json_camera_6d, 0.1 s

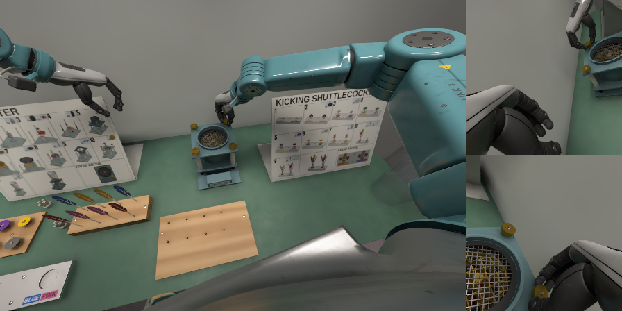R -28 -126 572, 0 61 80, -62 -63 47, 17, tips 15 30 124, 21 61 125, 4 63 125. L -358 -136 457, 0 60 80, -57 66 -50, 19, tips 15 -30 125, 21 -64 126, 4 -64 125. Base. Head -19 53. Camera 535, 0 -60 -80
{"right": {"position": [-0.028, -0.126, 0.572], "rotation": [-0.785, 0.492, -0.376, -0.619, -0.626, 0.474], "gripper": 0.017, "thumb": [0.015, 0.030, 0.124], "index": [0.021, 0.061, 0.125], "middle": [0.004, 0.063, 0.125]}, "left": {"position": [-0.358, -0.136, 0.457], "rotation": [0.823, 0.453, -0.343, -0.568, 0.656, -0.498], "gripper": 0.019, "thumb": [0.015, -0.030, 0.125], "index": [0.021, -0.064, 0.126], "middle": [0.004, -0.064, 0.125]}, "base": [0.000, 0.000, 0.000], "head": [-0.331, 0.921]}

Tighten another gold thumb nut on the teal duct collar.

{"right": {"position": [-0.027, -0.127, 0.573], "rotation": [-0.915, 0.322, -0.242, -0.403, -0.734, 0.547], "gripper": 0.002, "thumb": [0.016, 0.043, 0.120], "index": [0.021, 0.053, 0.123], "middle": [0.004, 0.058, 0.123]}, "left": {"position": [-0.358, -0.136, 0.457], "rotation": [0.823, 0.453, -0.343, -0.568, 0.656, -0.496], "gripper": 0.019, "thumb": [0.015, -0.030, 0.125], "index": [0.021, -0.065, 0.126], "middle": [0.004, -0.064, 0.125]}, "base": [0.000, 0.000, 0.000], "head": [-0.329, 0.921]}
